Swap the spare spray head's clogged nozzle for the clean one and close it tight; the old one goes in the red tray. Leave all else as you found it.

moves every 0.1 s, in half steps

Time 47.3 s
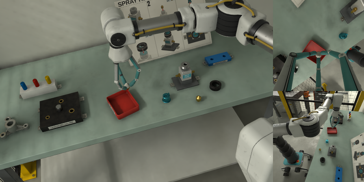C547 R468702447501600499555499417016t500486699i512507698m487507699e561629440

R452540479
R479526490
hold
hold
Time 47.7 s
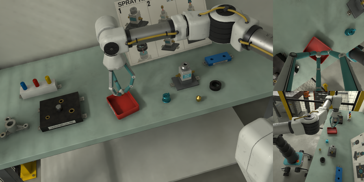C547 R464706445500600500555499417016t500486699i512507698m487507699e555633436

hold
R497514495
R497532495
R496552493
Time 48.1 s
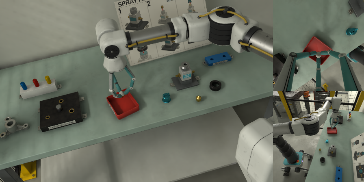C547 R463710445500600500555500417016t500486699i512507698m487507699e555634436

R495556496
R497554495
R499542498
R501532497
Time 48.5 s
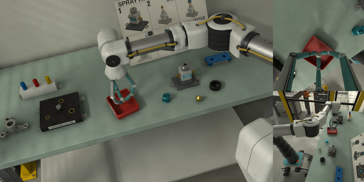C547 R463719445500600500555499417016t500486699i512507698m487507699e554640435

R501524497
hold
hold
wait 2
Rt500505499i494497498m506496498
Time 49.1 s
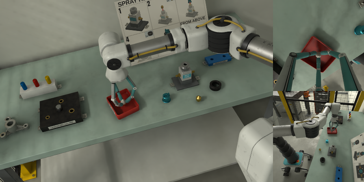C547 R463721445500600500555500417016t500486699i512507698m487507699e554641435

R499500498t500499500i500500501m500500501
Ri501500500m499500500
R499496496t500498500i502501500m499501500
R499482496t500498500i502501499m498501499e499486498
